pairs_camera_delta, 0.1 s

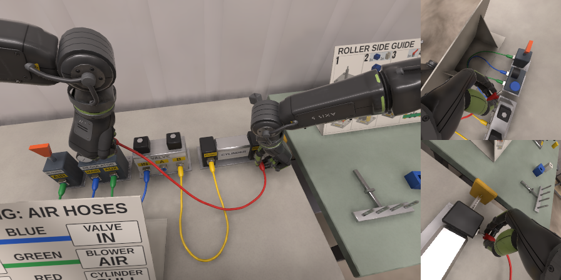R 158 71 634, -30 62 73, 94 7 33, 10, tips 15 34 124, 24 58 125, 6 59 125, -10 43 56, -22 42 51. L -230 -3 466, 0 11 99, 49 -86 10, 10, tips 15 -35 124, 23 -60 125, 5 -59 125, -10 -43 55, -22 -42 51. Base. Camera 602, 0 -61 -79

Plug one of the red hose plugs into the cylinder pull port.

R: position x=+0 y=+0 z=+0 grip=-10 thumb thumb_x=+4 thumb_y=+26 thumb_z=-10 index index_x=-3 index_y=-15 index_z=-6 middle middle_x=-1 middle_y=-12 middle_z=-6 ring ring_x=+0 ring_y=-1 ring_z=+0 little little_x=+1 little_y=-1 little_z=+0 | L: position x=+0 y=+0 z=+0 grip=-10 thumb thumb_x=+2 thumb_y=-27 thumb_z=-12 index index_x=-2 index_y=+14 index_z=-5 middle middle_x=+0 middle_y=+15 middle_z=-8 ring ring_x=+0 ring_y=+0 ring_z=+0 little little_x=+0 little_y=+0 little_z=+0 | base forward=+0 left=+0 turn_left=+0.0
